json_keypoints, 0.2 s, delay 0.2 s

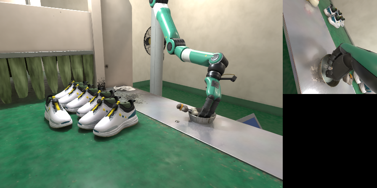R 735 229 31, -5 -31 -95, 99 -17 0, 25, tips 21 36 153, 30 81 154, 5 80 154. Camera 1501 1 353, -95 -8 -29, -9 100 0
{"arm": {"points": [741.4, 265.7, 145.3, 713.4, 232.7, 31.3, 757.3, 225.2, 31.3], "thumb": [21.2, 35.6, 153.0], "index": [29.9, 80.5, 154.4], "middle": [5.4, 80.4, 154.0]}}

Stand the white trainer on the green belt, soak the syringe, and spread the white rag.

{"arm": {"points": [739.6, 265.3, 173.8, 702.1, 233.8, 59.7, 764.9, 223.1, 59.8], "thumb": [21.2, 25.6, 153.0], "index": [29.9, 90.5, 154.4], "middle": [5.3, 90.4, 154.0]}}
